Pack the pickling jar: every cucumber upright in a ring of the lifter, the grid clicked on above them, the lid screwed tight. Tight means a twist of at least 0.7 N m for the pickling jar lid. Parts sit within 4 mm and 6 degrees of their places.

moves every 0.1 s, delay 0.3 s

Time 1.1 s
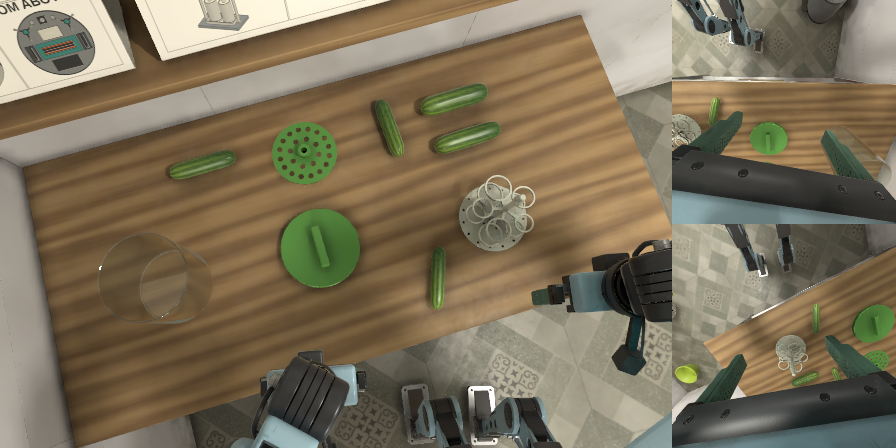C579 R587694261500600500400500494110e659666268 L492706232500600500400500493110e462652161

hold
B504501499
B516505496
B531510492
B543514488
B551517486
B552517486
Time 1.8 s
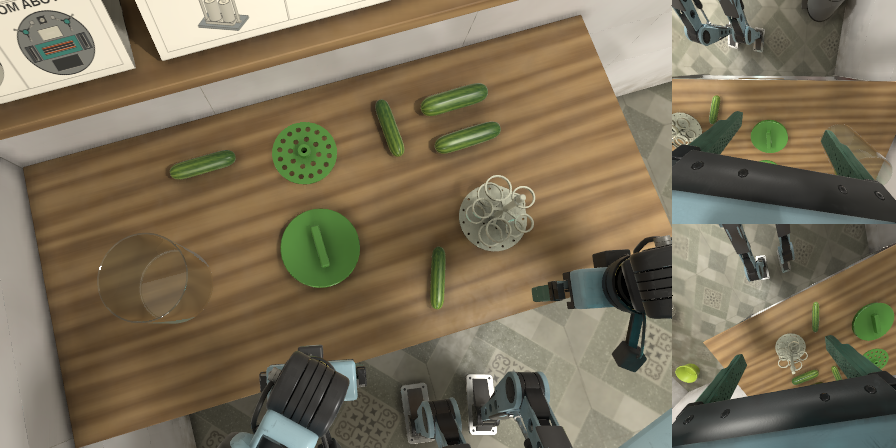C579 R587694264500600501400500495110e658666270 L491705235500600501400500494110e461652164

B548515487
B539512489
B525508493
B510504497
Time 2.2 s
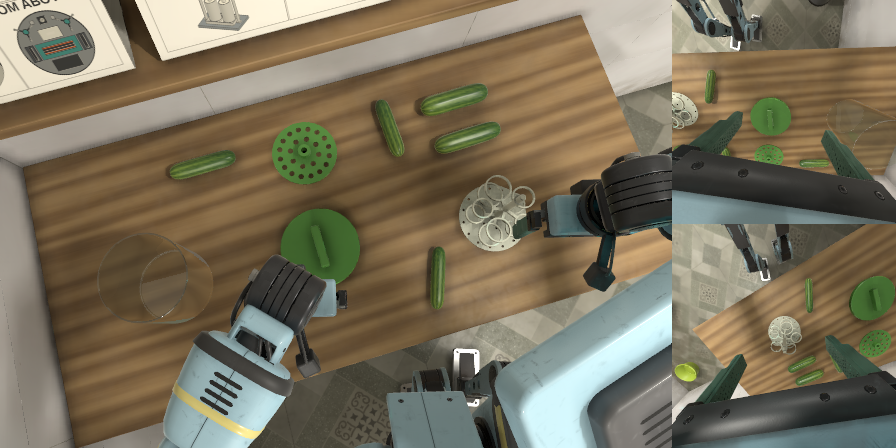C579 R581694287500600500400500499110e654666288 L485706263500600500400500498110e453652189

hold
hold
hold
hold
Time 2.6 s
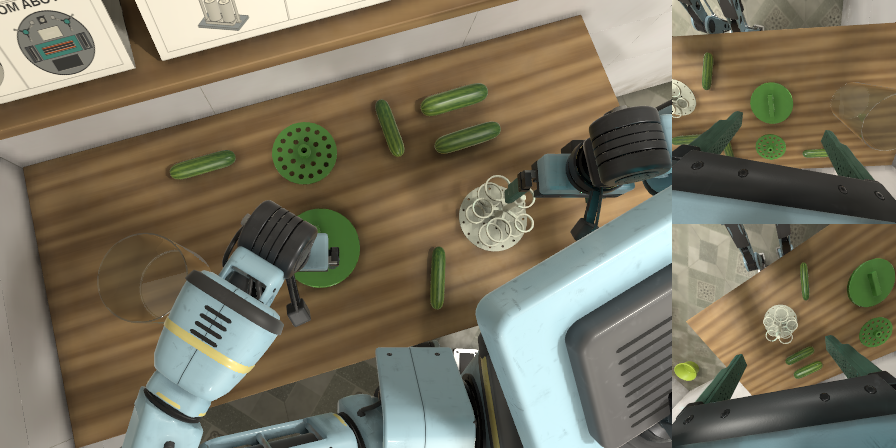C579 R580694298500600499400500501110e652666298 L483706275500600500400500500110e449652205

hold
hold
hold
hold
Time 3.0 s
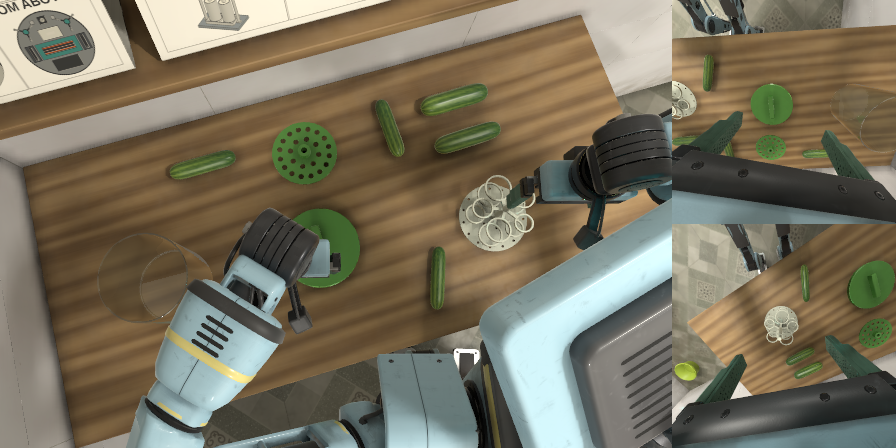C579 R580694296500600500400500500110e653666298 L483706273500600500400500500110e449652204

hold
L493511507501502501460
L486523514503505502460
L481532521505509504460
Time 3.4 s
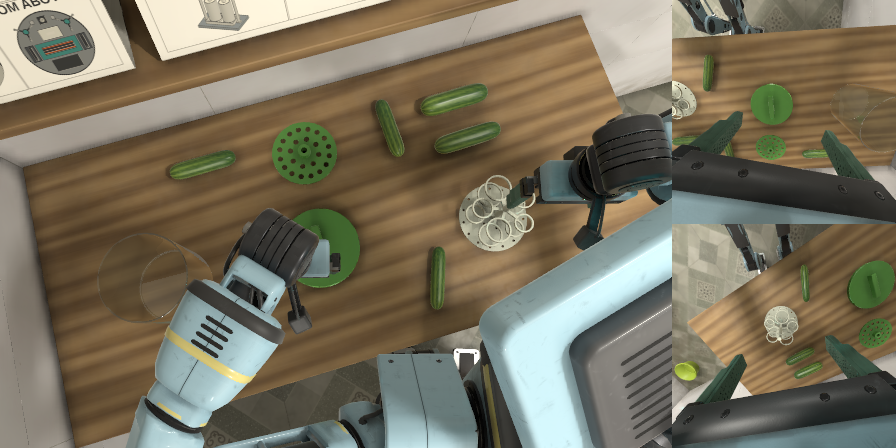C579 R580694296500600500400500500110e652666298 L483706273500600500400500500110e449652204

L479536526507513506461
L477539530507517509500
L476540533506519512500
L476539534504520513500
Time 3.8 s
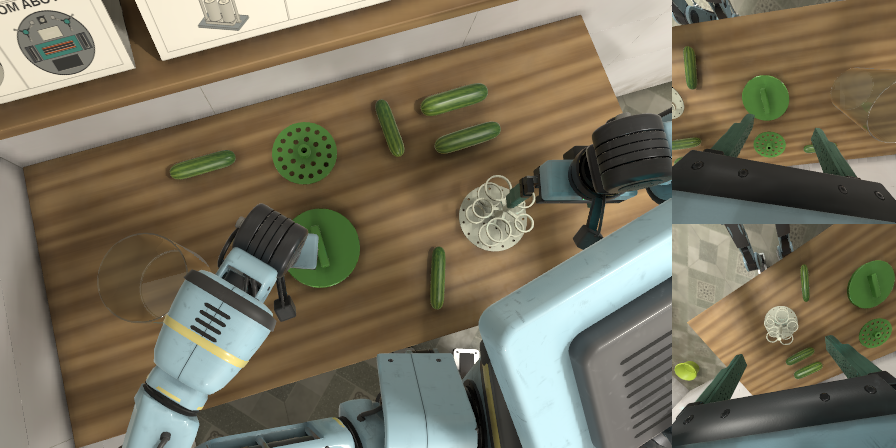C579 R580694296500600500400500500110e653666298 L477716280496600506401495510073e447656207

L477538534502521514500
L478536533499520515500
L479534531496518515500
L478533531493517515500e506585531
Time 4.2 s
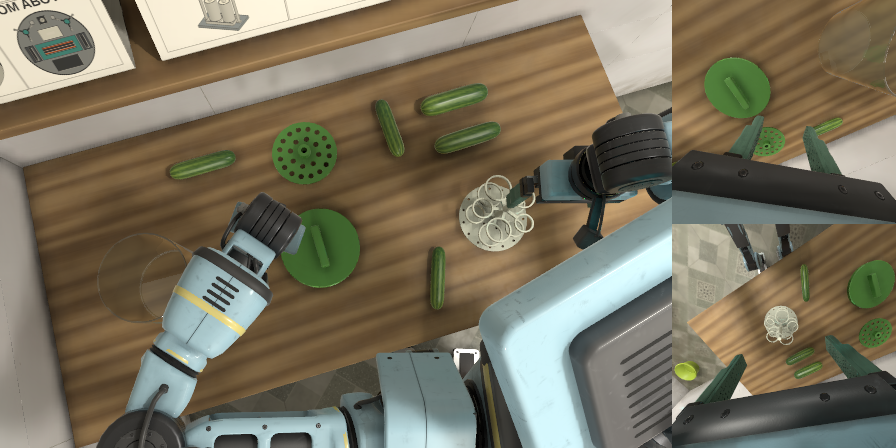C579 R580694296500600500400500500110e653666298 L467733294483597516409478536056e443666216

L478533534489517516500e515571538
L479531537485518516500
L480530536483517516500
L481529534481515516500
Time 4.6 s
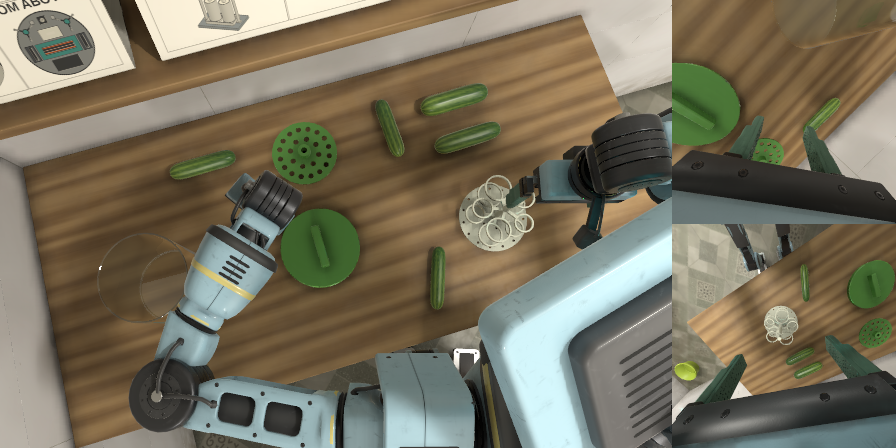C579 R580694296500600500400500500110e652666298 L458748308467593515429465561056e442697228

L480526535479514515500
L481522534478512513500
L482517531479510511500
L484512527482507509500
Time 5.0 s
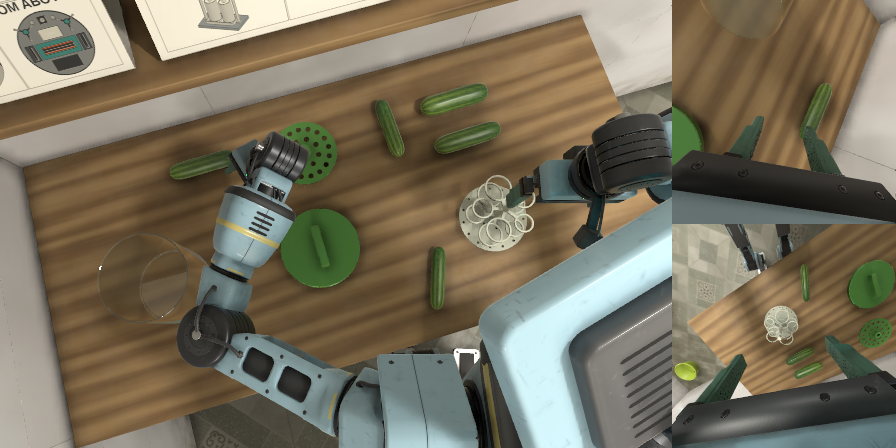C579 R580694296500600500400500500110e652666298 L450762323448586501454472584056e452716247

L486509524486505507500
L488504520490504505500
L490500517494502503500
L493499512497501501500
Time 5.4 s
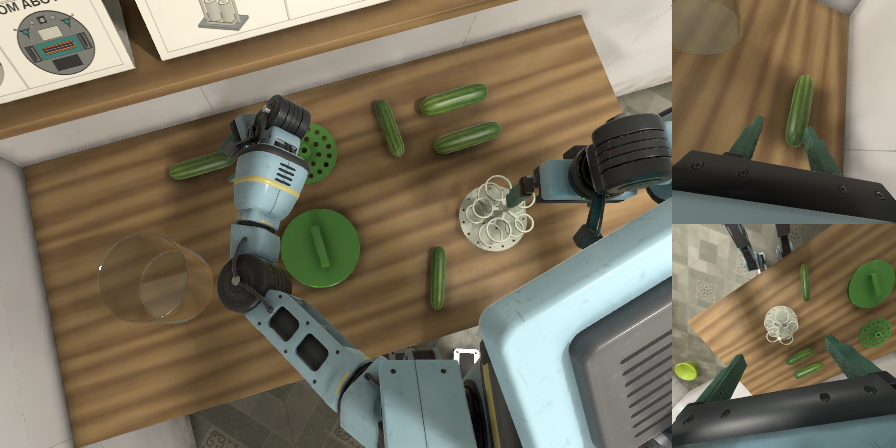C579 R580694296500600500400500500110e652666298 L442769336436575484468493595056e467720267

hold
hold
hold
L499501500
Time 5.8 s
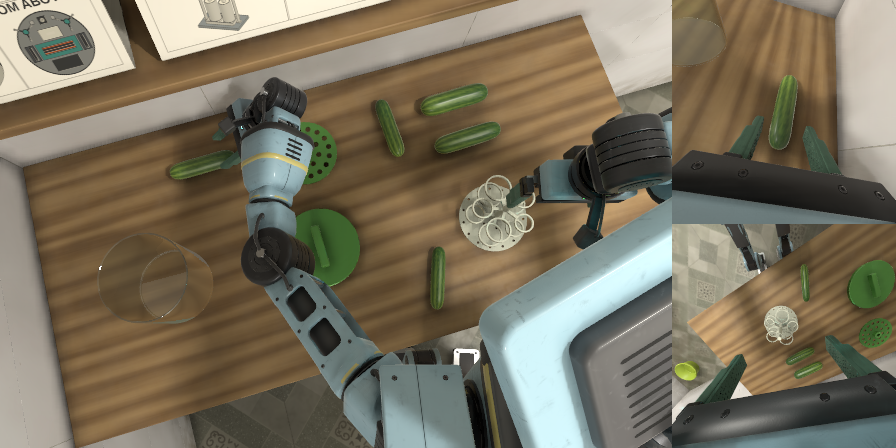C579 R580694296500600500400500500110e652666298 L439770342433571480471500596056e476718277

L497510498
L495519497500500501500
L493522497
L493521498
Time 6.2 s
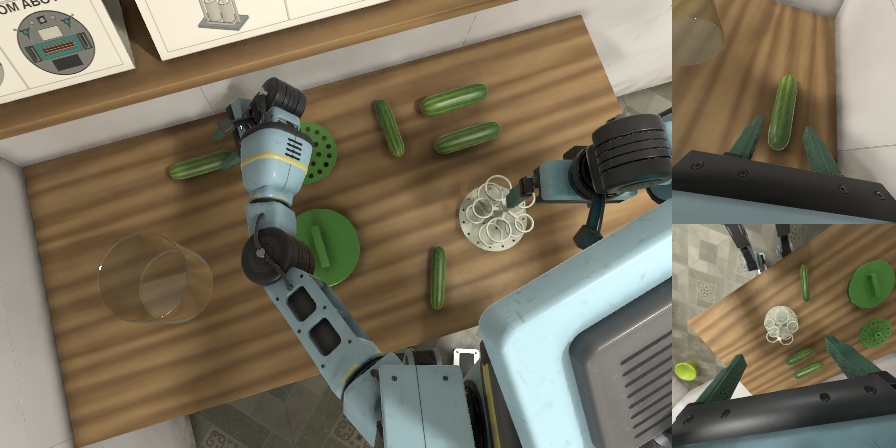C579 R580694296500600500400500500110e652666298 L438770342433571480471500596056e476718277

L495516498
L497511499
L498505499
L499502500
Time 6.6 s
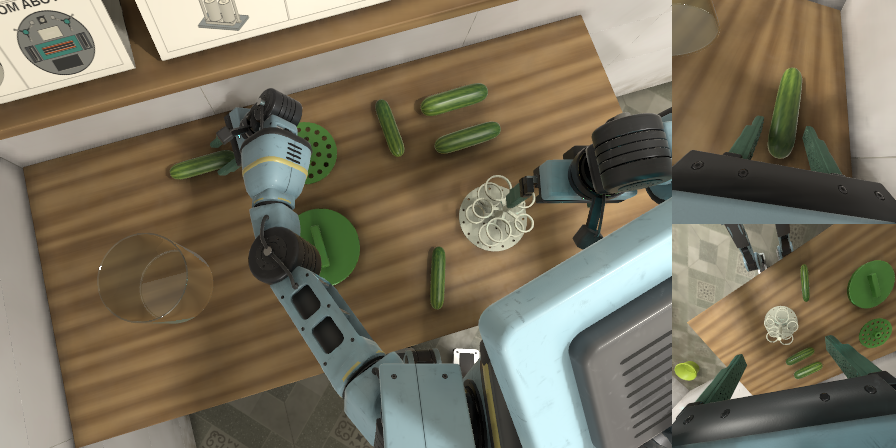C579 R580694296500600500400500500110e652666298 L435779341432570480471500596056e479721278

hold
hold
L500500500500500500473
L500500500
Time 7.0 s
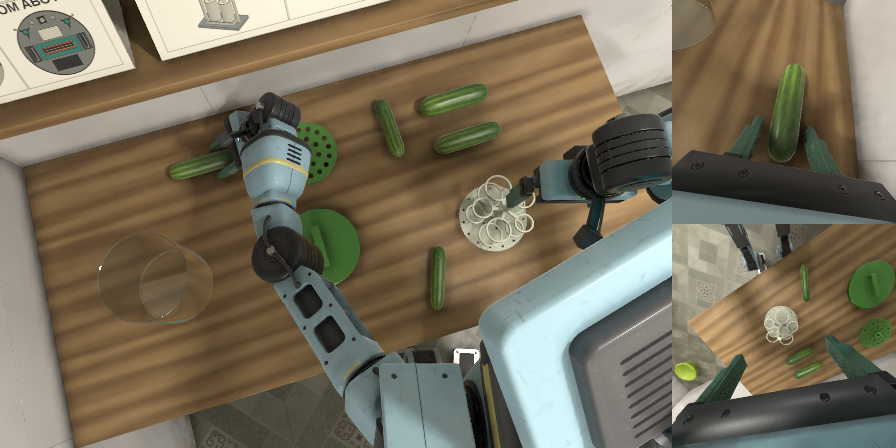C579 R580694296500600500400500500110e652666298 L435781341432570480471500596056e480722278

hold
hold
hold
hold
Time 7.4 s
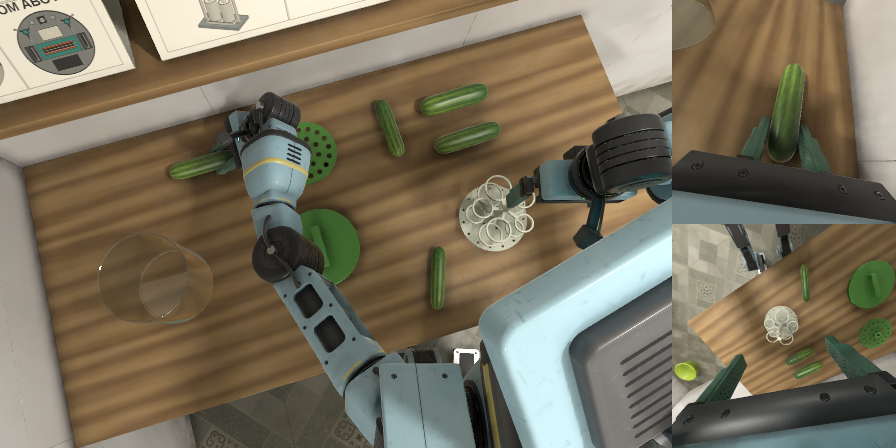C579 R580694296500600500400500500110e652666298 L435781341432570480471500596037e480722278

L505487498500501499500
L511475495500501497500
L524471492500503491500
L538474490500506485500
L547475490500509482500
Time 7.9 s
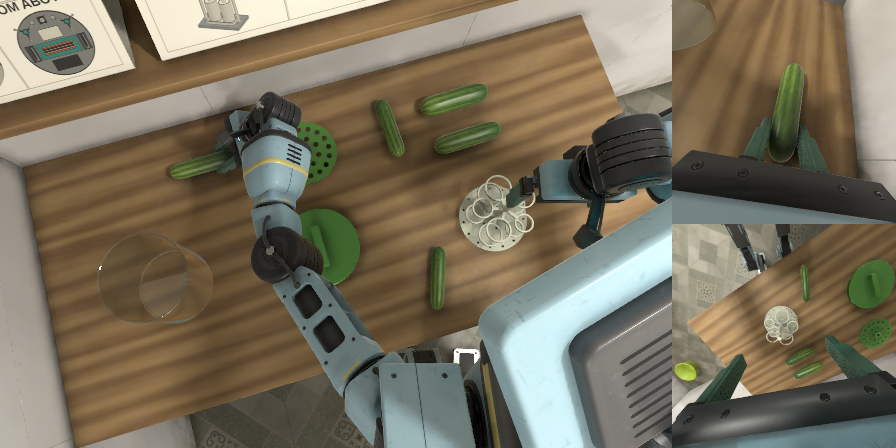C579 R580694296500600500400500500110e652666298 L436780341432571480472500596035e478722277

L551476489500510479500e482494483
L553477490500511478500e486494488
L555477492500513478500e488490492
L558479493500514478500e488482496
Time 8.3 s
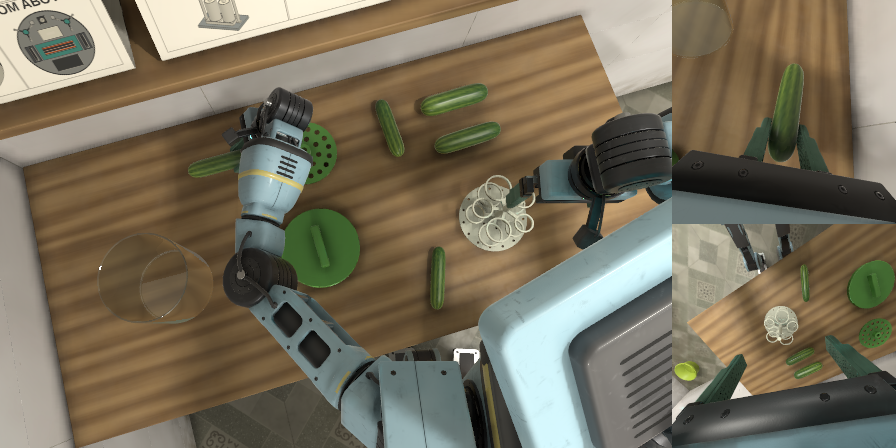C579 R580694296500600500400500500110e652666298 L447769337443581485479503598035e468720268

L560479493500514479500e490478500
L560480492499515480500e494481503
L559479493499515480500e500490506
L560477494499516481500e504492509
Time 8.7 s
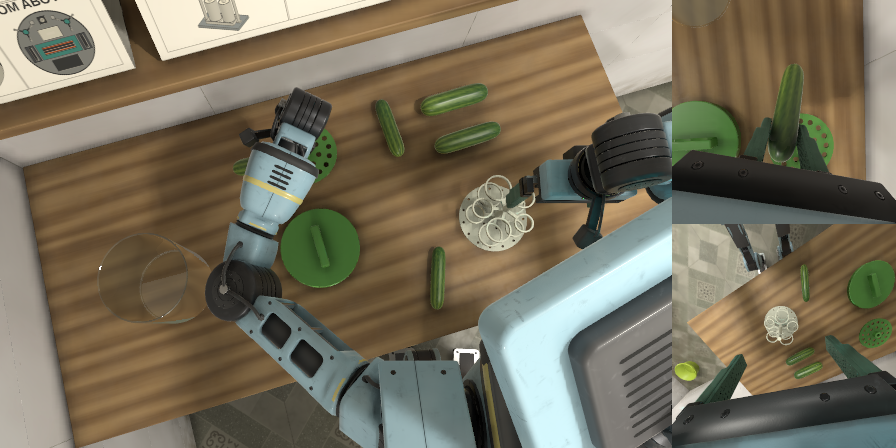C579 R580694296500600500400500501110e652666298 L474758333473596495502506600035e462715264

L562478494498516482500e508493513
L563480494498516484500e513498517
L564482493497517485500e518502520
L564482493496517486500e520497523
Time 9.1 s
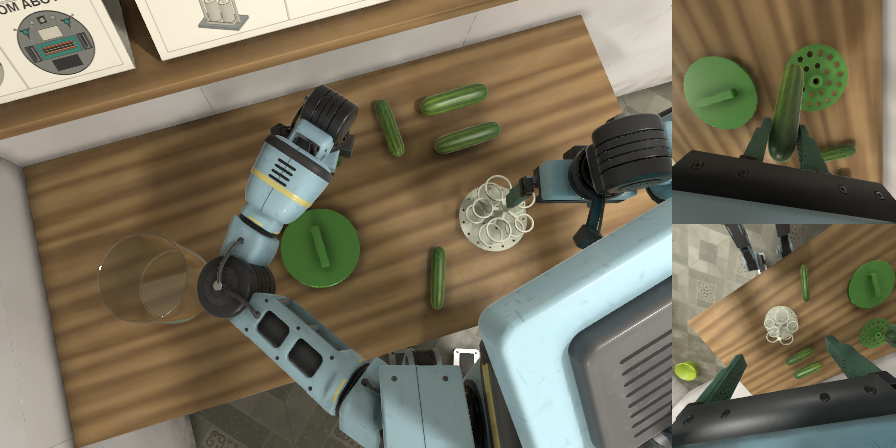C579 R580694296500600500400500500110e652666298 L499749330500600496526504597035e461710267

L562481493496517487500e524495525
L563482492495517488500e530496527
L563484491494517489500e533493527
L562486492492517490500e538494528
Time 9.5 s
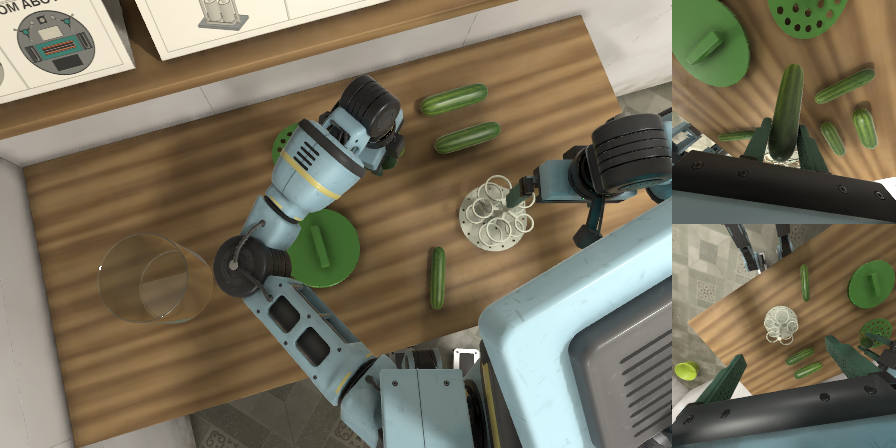C579 R580694296500600500400500500110e652666298 L526741327520597489549500587035e468708275

L561487493491516491500e544496528
L560488492490516492500e546492526
L560488490490516492500e550490523
L556491489489515493500e551491519
